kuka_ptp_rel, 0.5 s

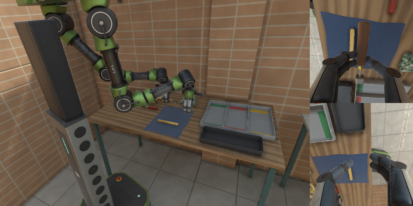R joints 40 -2 111 32 -85 128, 429 -435 219, 0 0 -100, -96 -28 0, 39, tips 0 -29 146, 12 28 146, -12 27 146. L joints -49 30 59 -38 -74 -109, 517 -188 170, 0 0 -100, 96 28 0, 17, tips 0 17 145, 12 -17 146, -12 -16 146. Torso joints 840. Base. Camera -375 -928 771, 63 62 -47, 66 -74 -8

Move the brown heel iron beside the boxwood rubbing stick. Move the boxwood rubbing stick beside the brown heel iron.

R: PTP_REL {A1 0.16, A2 0.11, A3 0.01, A4 0.07, A5 -0.20, A6 -0.05}
R: GRIP(39.1)
L: PTP_REL {A1 -0.02, A2 0.27, A3 -0.54, A4 0.19, A5 0.37, A6 0.09}
L: GRIP(2.1)
